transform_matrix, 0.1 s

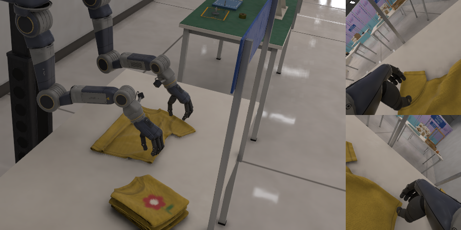R 550 -142 53, 0 0 -100, 99 10 0, 24, tips 15 27 124, 21 66 125, 4 66 125, -12 67 121, -28 69 109. L 546 138 63, -3 0 -100, -99 -11 3, 44, tips 15 -17 124, 21 -77 126, 4 -76 125, -12 -76 121, -28 -79 109. Base. Camera 1102 -1484 1051, -29 82 -50, 91 39 11
right matrix: -0.101 0.995 0.005 0.550 0.995 0.101 -0.002 -0.142 -0.002 0.004 -1.000 0.053; gripper: 0.024; thumb: 0.015 0.027 0.124; index: 0.021 0.066 0.125; middle: 0.004 0.066 0.125; ring: -0.012 0.067 0.121; little: -0.028 0.069 0.109
left matrix: 0.107 -0.994 -0.030 0.546 -0.994 -0.107 -0.003 0.138 0.000 0.030 -1.000 0.063; gripper: 0.044; thumb: 0.015 -0.017 0.124; index: 0.021 -0.077 0.126; middle: 0.004 -0.076 0.125; ring: -0.012 -0.076 0.121; little: -0.028 -0.079 0.109
base: 0.000 0.000 0.000

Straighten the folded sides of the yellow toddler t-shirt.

right matrix: -0.101 0.995 0.006 0.550 0.995 0.101 -0.002 -0.142 -0.002 0.006 -1.000 0.053; middle: 0.004 0.067 0.125; ring: -0.012 0.067 0.122
left matrix: 0.107 -0.994 -0.005 0.584 -0.994 -0.107 -0.005 0.139 0.004 0.006 -1.000 0.055; index: 0.021 -0.076 0.125; ring: -0.012 -0.077 0.121
